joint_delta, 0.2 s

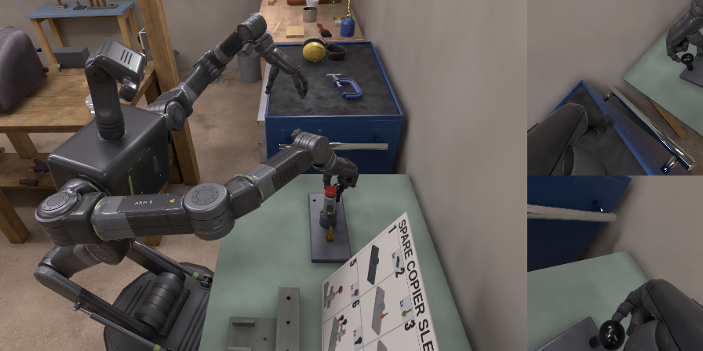R joints 105 -10 -90 50 -99 57 -159, 610 198 890, 0 1 -100, 73 69 1, 22, tips 15 22 124, 15 73 125, 7 44 71, -10 42 63, -22 40 57. L joints 27 93 25 114 94 -93 25, 393 430 1058, 0 0 -100, -100 0 0, 96, tips 15 12 123, 21 -106 124, 4 -106 125, -13 -107 122, -28 -104 102. Torso joints 175. Base. Camera 681 -625 1617, -26 72 -64, 95 30 -6

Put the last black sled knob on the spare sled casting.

R504500502500502503499504t499496501i501503500m500500502r500500501l501499502 B500500500
